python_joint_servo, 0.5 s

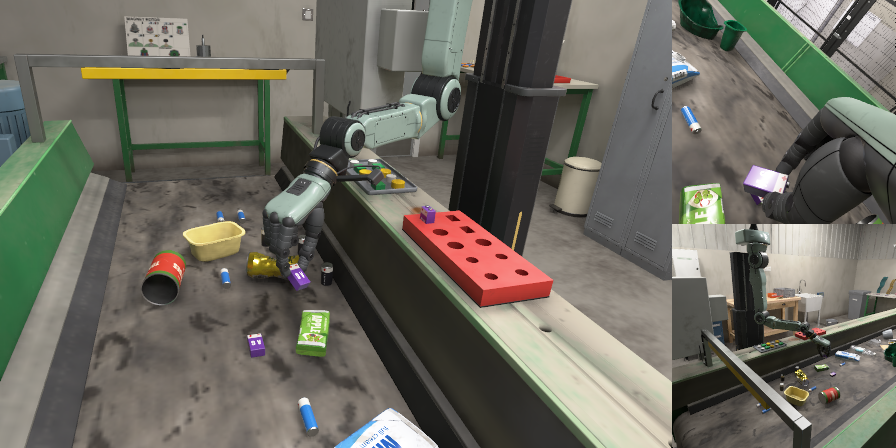R joints -32 -3 93 2 -44 1, 501 295 152, 11 13 -99, 85 51 16, 10, tips 21 35 149, 21 74 150, 9 54 76, -14 52 68. Torso joints 791. Base. Camera 681 1051 590, -30 -86 -41, -95 30 5
arm.servo_j([-0.558, -0.057, 1.623, 0.038, -0.759, 0.017])
arm.gripper.move(0.010)
arm.move_thumb(0.021, 0.035, 0.149)
arm.move_index(0.021, 0.074, 0.150)
arm.move_middle(0.009, 0.054, 0.076)
arm.move_ring(-0.014, 0.052, 0.068)
torso.move(0.791)
base.move(0.000, 0.000, 0.000)

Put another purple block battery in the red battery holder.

arm.servo_j([-0.789, -0.137, 1.857, -0.215, -0.908, 0.019])
arm.gripper.move(0.000)
arm.move_thumb(0.023, 0.053, 0.144)
arm.move_index(0.024, 0.057, 0.144)
arm.move_middle(0.008, 0.053, 0.076)
